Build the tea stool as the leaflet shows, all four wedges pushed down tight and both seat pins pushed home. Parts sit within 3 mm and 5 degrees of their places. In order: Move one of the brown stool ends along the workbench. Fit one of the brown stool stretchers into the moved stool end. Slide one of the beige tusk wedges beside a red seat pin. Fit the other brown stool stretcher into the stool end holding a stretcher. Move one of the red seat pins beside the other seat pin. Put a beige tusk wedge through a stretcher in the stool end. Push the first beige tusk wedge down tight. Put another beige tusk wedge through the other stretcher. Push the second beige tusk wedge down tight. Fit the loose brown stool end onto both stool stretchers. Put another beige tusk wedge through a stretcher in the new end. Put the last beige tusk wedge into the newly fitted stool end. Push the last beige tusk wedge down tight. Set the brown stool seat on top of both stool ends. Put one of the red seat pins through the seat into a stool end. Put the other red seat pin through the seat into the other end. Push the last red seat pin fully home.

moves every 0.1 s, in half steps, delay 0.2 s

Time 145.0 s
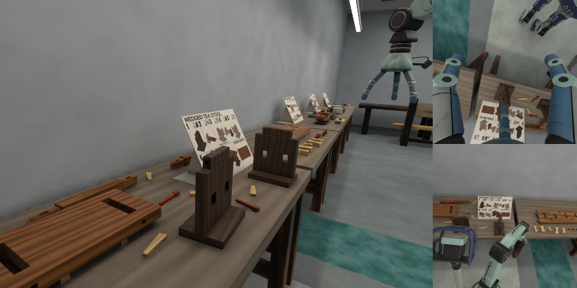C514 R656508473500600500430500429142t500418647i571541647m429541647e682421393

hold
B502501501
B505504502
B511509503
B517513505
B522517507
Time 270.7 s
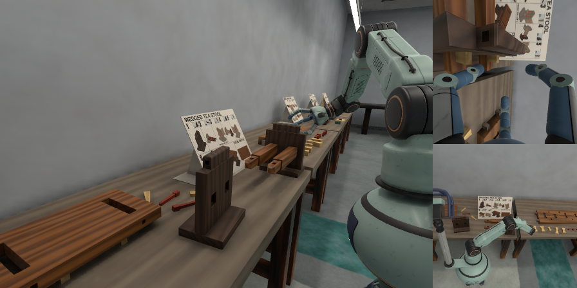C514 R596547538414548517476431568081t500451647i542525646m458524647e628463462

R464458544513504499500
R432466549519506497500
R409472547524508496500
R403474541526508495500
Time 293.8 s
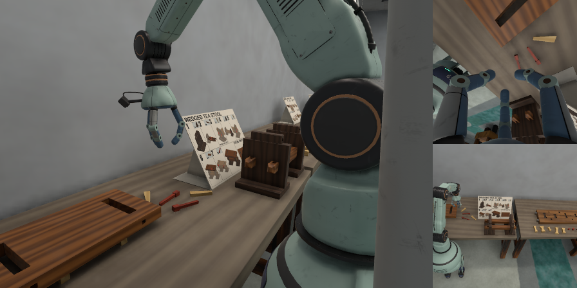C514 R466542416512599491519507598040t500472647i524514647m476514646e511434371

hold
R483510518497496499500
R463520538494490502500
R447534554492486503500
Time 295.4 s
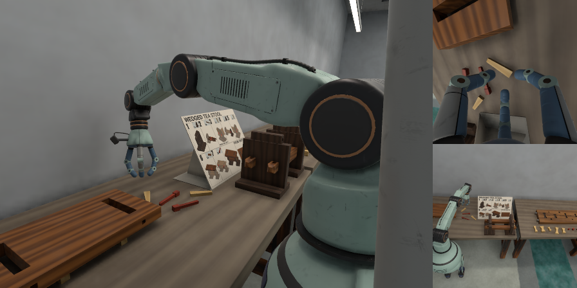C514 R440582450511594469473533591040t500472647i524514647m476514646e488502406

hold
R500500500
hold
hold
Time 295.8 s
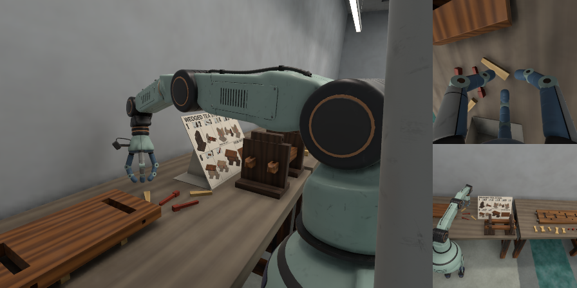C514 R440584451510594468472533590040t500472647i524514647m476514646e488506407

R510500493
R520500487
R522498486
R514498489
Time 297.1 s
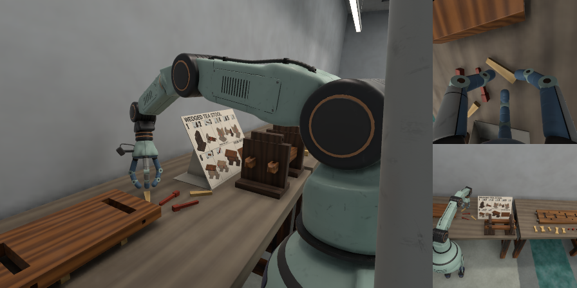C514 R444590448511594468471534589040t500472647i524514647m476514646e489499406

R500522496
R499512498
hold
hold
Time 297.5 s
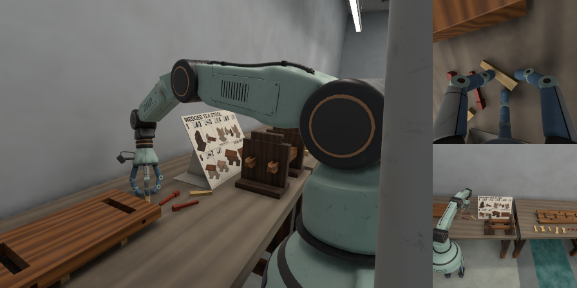C514 R444595447511594468471534590040t500472647i524514646m476514646e489501406

Rt500506500i495498500m505497500
Rt500512500i490495500m510494500
Ri490494500m510494500
Rt500503499i497498499m503498499
Rt500504498i493496497m507497497
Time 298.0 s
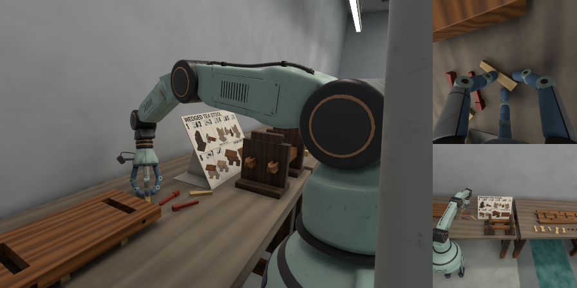C514 R444595447511594468471534590023t500482647i517510647m482510647e489501406

Rt500507496i489495494m510495494
Rm511495495
hold
Rm510496496
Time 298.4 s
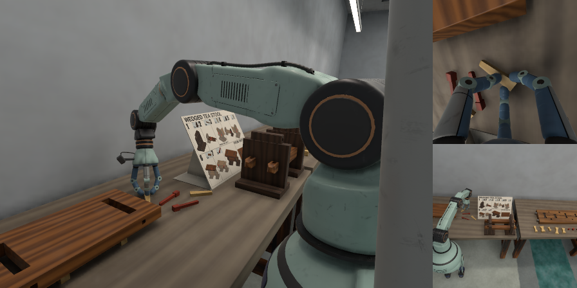C514 R444595447511594468471534590016t500487644i516508646m484508645e489501406

hold
R500500500
R502490499
R501476497
R500460500
R499452503
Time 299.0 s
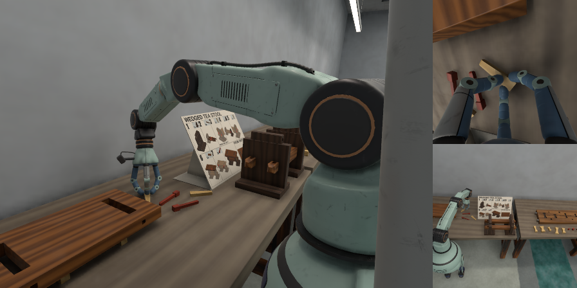C514 R445593447511594468471534590014t500489643i516507645m484506645e489498406

R499456503
R500468500
R500484500
R500496500
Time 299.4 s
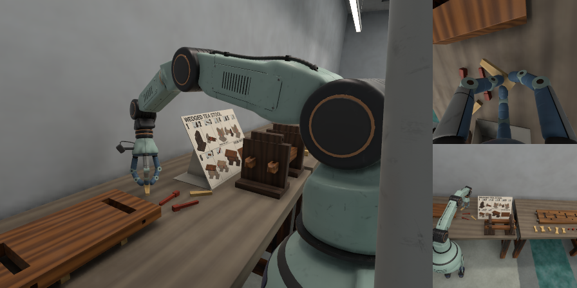C514 R444584447510594468471534590014t500490643i516506645m484506645e490492405

hold
hold
R520480509507500500500
R544460519517500501500
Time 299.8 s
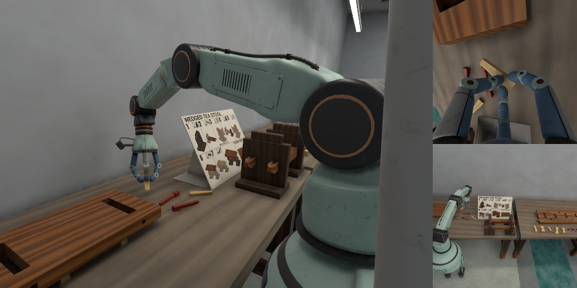C514 R444583447511594468471534590014t500490643i516506645m484506645e490492405

R567444523524500501500
R583438522527498501500
R591436522529494500500
R593440526531492499500
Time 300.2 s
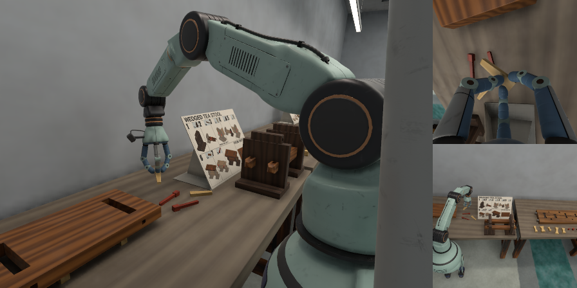C514 R458572452510598484470518594014t500490643i516506645m484506645e497469401

R590442528532490498500
R588442529534488497500
R588440529535484499500
R585436528535482499500
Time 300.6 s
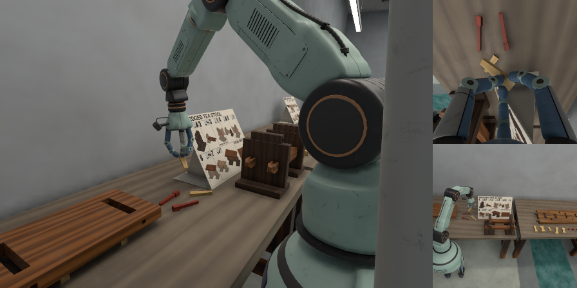C514 R478559459510599509463495593013t500490643i516506645m484505645e509448392

R585430528537478498500
R581430526538476497500
R578438521539472498500
R570452516539466501500
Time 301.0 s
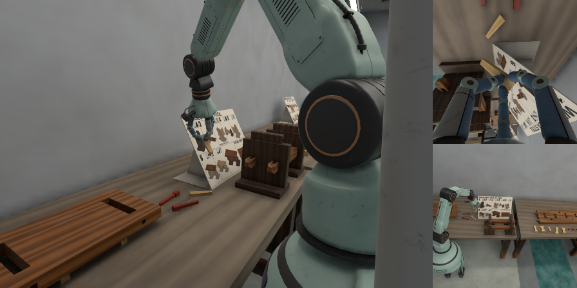C514 R497544465506593537449471581013t500490643i516506645m484505645e522434379

R552468507532462505500
R537480498529460508500
R528486496530460509500
R523490495531460511500
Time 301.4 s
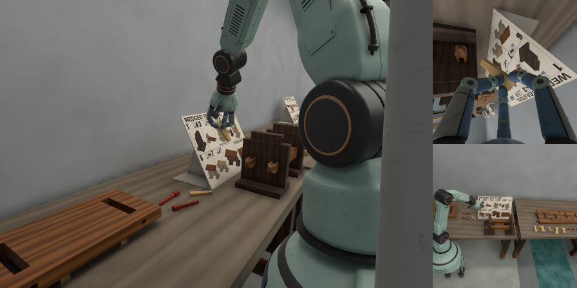C514 R508536467489580559431451553013t500490643i516506645m484505645e532426369

R518496491530460514500
R516502485528460518500
R522514486525462520500
R533526493523464521500
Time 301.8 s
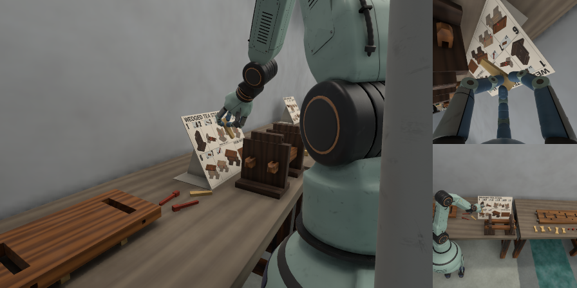C514 R512534465462563568426435518013t500490643i516506645m484505645e537426370

R554540506519470521500
R573554517514478522500
R573558517511486521500
R564552514508490516500
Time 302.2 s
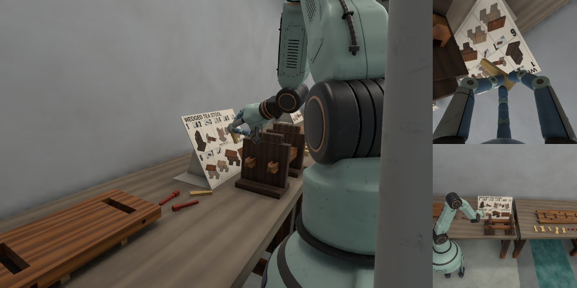C514 R523542465438545564436424492013t500490643i516506645m484505645e548435390

R538540511505494508500
R517530511
R503518508
R499506503500502500500
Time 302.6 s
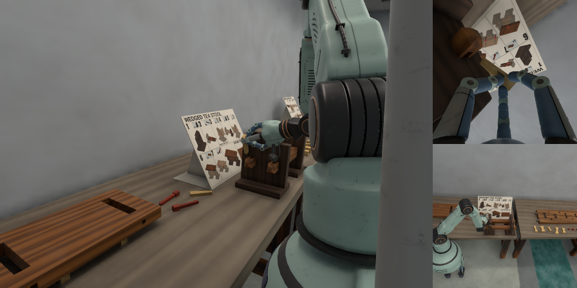C514 R532551468432538563442419486013t500490643i516506645m484505645e558446403

hold
hold
R499500503497502499500
R497502507495504496500
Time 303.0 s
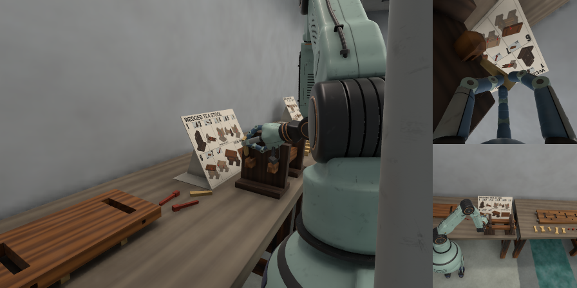C514 R532552468432538563442419486013t500490643i516506645m484505645e558447404

R495502508492506495500
R494502506492506495500
R497506507
R498510508499502498500
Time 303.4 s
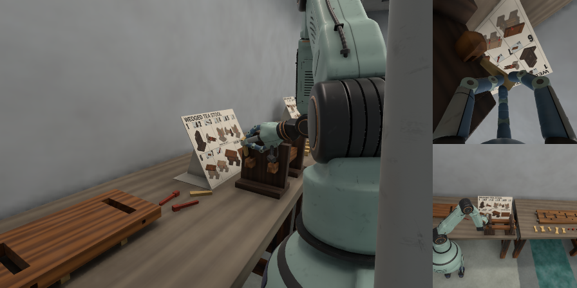C514 R531553470436542564440420492013t500490643i516506645m484505645e556445402

R502512506
R502512503
R502512503
R502512503
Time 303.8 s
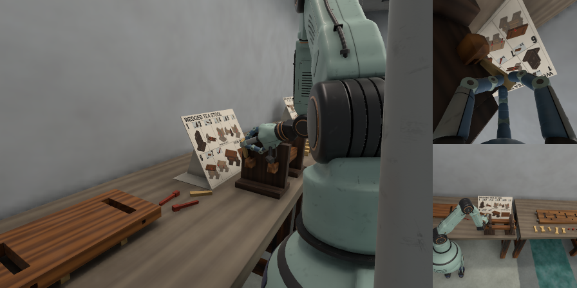C514 R531555471437543564439421493013t500490643i516506645m484505645e556447404

R502508503
hold
hold
Rt500499500i491498496m509499496
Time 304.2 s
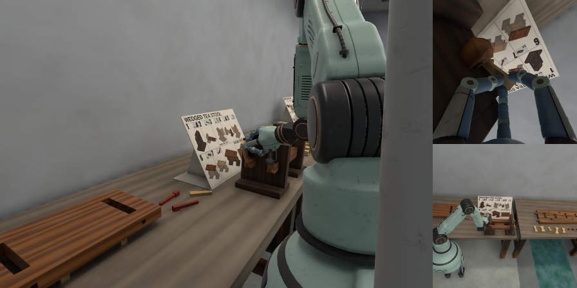C514 R531557472437543564439421493013t500490643i516506645m484505645e556448405

Rt500495502i495500498m505501498
Rt500487503i503505500m497506500
Rt500483503i509508501m491509501
Rt500486502i509508501m491509501
hold
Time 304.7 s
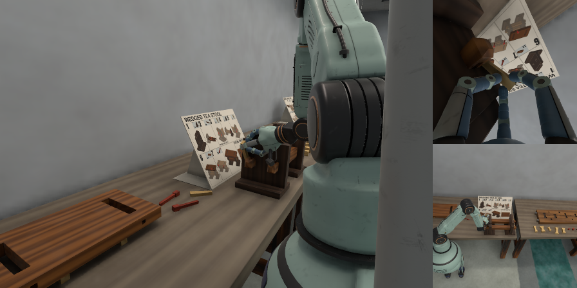C514 R531557472437543564439421493026t500479645i519510645m481509645e556448405

hold
hold
hold
hold
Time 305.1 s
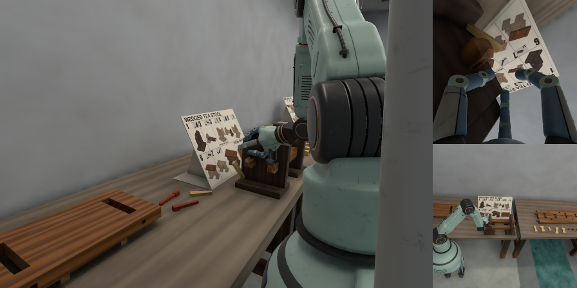C514 R531557472437543564439421493043t500471646i526515646m474515646e556448405

hold
hold
hold
hold
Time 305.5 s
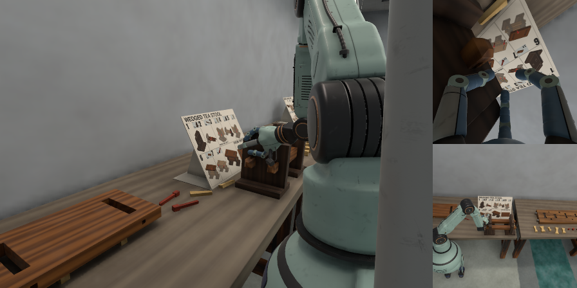C514 R531557472437543564439421493043t500471646i526515646m474515646e556448405

hold
R492486488
R486468478
R484446479503508505500
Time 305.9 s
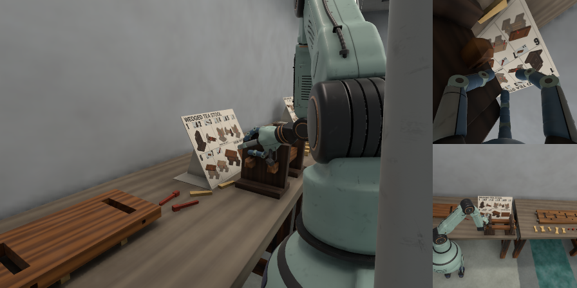C514 R531556471437543564439421493043t500471646i526515646m474515646e555447404

R490432488508518512500
R499424498514528517500
R508418509520536523500i500499500
R512426518519540526500
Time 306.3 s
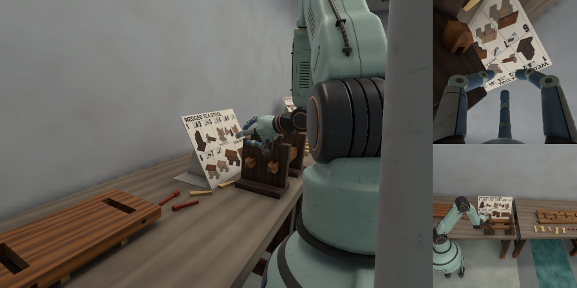C514 R529541468443535574445417496043t500471646i526515646m474515646e551438395

R513436527520540527500
R513442532520540527500m501499500
R513448532520540527500
R515448526521540529500
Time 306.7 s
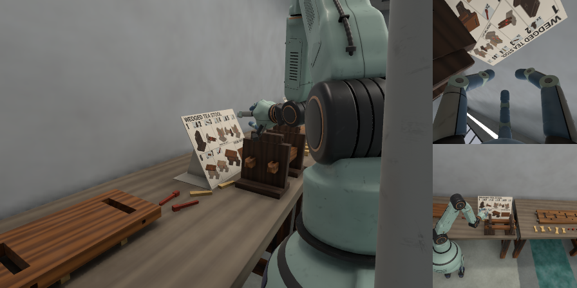C514 R533526474463513592462408498043t500471646i526514646m474515646e545435390

R514448522521540529500
R517452515521540529500
R519456507522540531500
R519462500523540528500
